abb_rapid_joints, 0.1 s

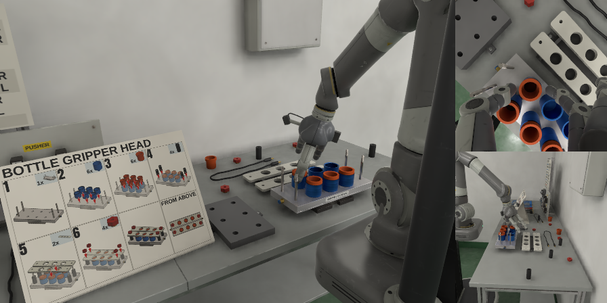R joints 24 -10 5 138 7 52 6, 415 -45 100, 22 18 -96, 62 -79 0, 58, tips 0 -42 176, 30 121 159, 0 39 179, -30 122 159. Torso joints 680. Base. Camera -268 625 524, 80 -48 -36, -53 -85 -4
MoveAbsJ [23.7,-10.0,5.4,137.6,7.3,52.5,5.6], vmax, fine, tool0;
g_MoveTo 57.6;
Set_thumb [0.0,-41.6,175.9];
Set_index [30.3,121.2,159.5];
Set_middle [0.0,39.3,178.6];
Set_ring [-30.3,121.6,159.4];
Set_torso [679.8];
Set_base [0.0,0.0,0.0];

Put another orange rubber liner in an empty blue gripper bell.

g_MoveTo 58.1;
Set_thumb [0.0,-42.3,176.0];
Set_index [30.3,124.0,157.1];
Set_middle [0.0,39.5,178.6];
Set_ring [-30.3,124.6,157.4];
